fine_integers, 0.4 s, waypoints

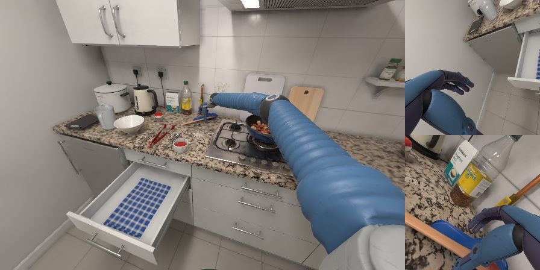R 1061 -537 934, 21 8 -98, 98 -7 20, 86, tips 15 -12 142, 24 89 142, 6 89 142, -9 32 70. L 500 423 1097, 0 0 -100, -99 -17 0, 116, tips 15 27 139, 23 -111 142, 6 -111 142, -10 -112 137. Camera 85 -39 1464, 75 -38 -54, -45 -89 1
106089,-53655,93445,22190,20783,3100,8598,1483,-1200,14242,2358,8885,14216,638,8912,14201,-889,3168,7046,49994,42272,109710,-23987,20266,-18,11620,1517,2684,13881,2303,-11089,14217,602,-11086,14209,-1047,-11156,13744

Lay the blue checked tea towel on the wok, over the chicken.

106364,-53646,93468,22191,20783,3099,8046,1491,-658,14135,2355,8906,14217,633,8933,14204,-887,3147,6982,50001,42263,109711,-23959,20270,-25,11620,1517,2684,13881,2303,-11089,14217,602,-11086,14209,-1047,-11156,13744
